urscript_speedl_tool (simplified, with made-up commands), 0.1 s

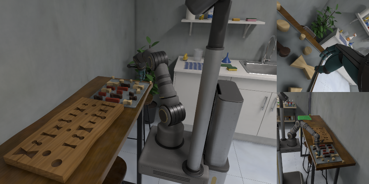R 28 505 1273, 0 100 0, 32 -1 95, 32, tips 13 17 105, 20 62 105, 5 62 105. Base. Camera 580, 0 43 90, 100 -1 0

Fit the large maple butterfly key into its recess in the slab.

speedl(in_tool([0.000, 0.000, 0.000, 0.00, 0.00, 0.00]), a=5)
rq_move(152)
set_thumb([0.000, 0.000, 0.000])
set_index([0.000, 0.000, 0.000])
set_middle([0.000, 0.000, 0.000])
set_base([0.051, 0.052, 0.03])
